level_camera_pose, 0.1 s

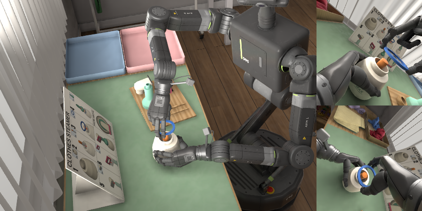R -70 1035 979, 0 100 0, -30 0 -95, 73, tips 15 2 124, 24 91 125, 6 91 125, -10 41 65, -22 40 58. L -74 1131 961, -66 25 71, 73 1 68, 96, tips 15 19 120, 21 -98 127, 4 -100 126, -12 -102 122, -28 -97 106. Base. Camera 1192, -6 68 73, 100 9 0
R483759495500600500470500405073t500500500i500500500m500500500r500500500l500500500 L482783490434525571573501568096t500500500i500500500m500500500r500500500l500500500 B500500500

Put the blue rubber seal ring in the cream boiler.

R482764493500600500467500406071t500503500i500499500r500500499 L482783490434526571573500568089t499485503i499513503m500507500r501505501l500498500
